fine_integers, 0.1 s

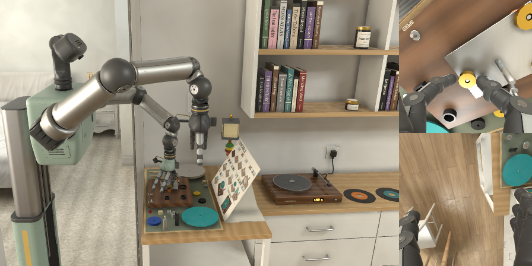R 571 -198 453, 0 0 -100, 0 100 0, 126, tips 0 -75 145, 23 74 147, 0 74 147, -23 74 147. L 442 315 76, -3 -4 -100, 54 84 -5, 27, tips 0 24 145, 23 -102 130, 0 -20 146, -23 -98 133. Base. Camera 519 -1475 954, 4 95 -32, 100 -3 2
57095,-19841,45301,-6,-31394,25,12610,0,-7530,14509,2303,7362,14674,0,7362,14674,-2303,7363,14674,44180,31479,7584,-8845,-30002,714,2679,0,2423,14469,2303,-10162,13013,0,-2025,14627,-2303,-9797,13334,0,0,0

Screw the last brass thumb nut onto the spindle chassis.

57085,-19853,45281,-9,-31395,20,12610,0,-7528,14510,2303,7360,14675,0,7360,14675,-2303,7360,14675,44133,31530,7490,-7530,-30371,737,1124,0,1623,14269,2303,-9862,13313,0,-825,14227,-2303,-9797,13234,-4,8,4
